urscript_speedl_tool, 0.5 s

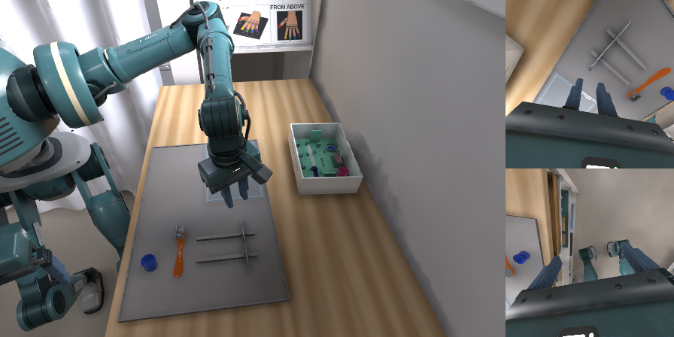R -373 473 171, 0 100 0, -89 0 -46, 110. L -32 471 371, 7 100 1, -84 7 -54, 26. Base. Camera 565, 1 72 70, 100 -1 0

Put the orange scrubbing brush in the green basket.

speedl(in_tool([0.000, 0.000, 0.000, 0.00, 0.00, 0.00]), a=5) # right
rq_move(0) # right
speedl(in_tool([0.013, 0.213, -0.003, -0.09, -0.03, 0.66]), a=5) # left
rq_move(194) # left
set_base([0.000, 0.000, 0.000])
